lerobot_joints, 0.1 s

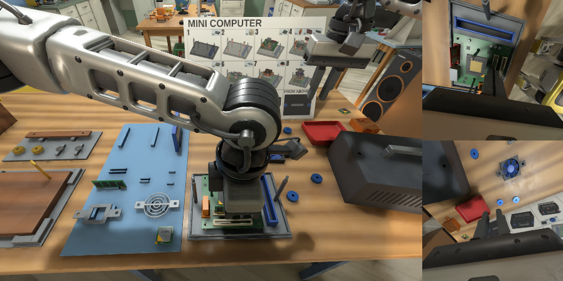R joints 107 53 -95 88 -80 100 -129, 480 -300 147, 0 0 -100, 27 96 0, 17. L joints 104 1 -99 112 -79 77 14, 270 -64 46, -1 0 -100, -100 8 1, 2. Torso joints 379. Base. Head -6 45. Camera 121 -8 370, 71 -7 -70, -10 -100 0
{"right_j1.pos": 107.4, "right_j2.pos": 52.9, "right_j3.pos": -94.6, "right_j4.pos": 87.6, "right_j5.pos": -79.8, "right_j6.pos": 99.6, "right_j7.pos": -129.2, "right_grip.pos": 15, "left_j1.pos": 104.0, "left_j2.pos": 1.4, "left_j3.pos": -99.0, "left_j4.pos": 111.7, "left_j5.pos": -79.5, "left_j6.pos": 77.0, "left_j7.pos": 13.6, "left_grip.pos": 2, "t1.pos": 378.7, "forward.pos": 0.0, "left.pos": 0.0, "turn_left.pos": 0.0, "pan.pos": -5.6, "tilt.pos": 44.6}

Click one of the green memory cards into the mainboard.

{"right_j1.pos": 107.4, "right_j2.pos": 52.9, "right_j3.pos": -94.6, "right_j4.pos": 87.6, "right_j5.pos": -79.8, "right_j6.pos": 99.6, "right_j7.pos": -129.3, "right_grip.pos": 15, "left_j1.pos": 103.6, "left_j2.pos": 1.3, "left_j3.pos": -99.4, "left_j4.pos": 111.7, "left_j5.pos": -79.9, "left_j6.pos": 76.6, "left_j7.pos": 13.7, "left_grip.pos": 0, "t1.pos": 378.5, "forward.pos": 0.0, "left.pos": 0.0, "turn_left.pos": 0.0, "pan.pos": -5.6, "tilt.pos": 44.6}
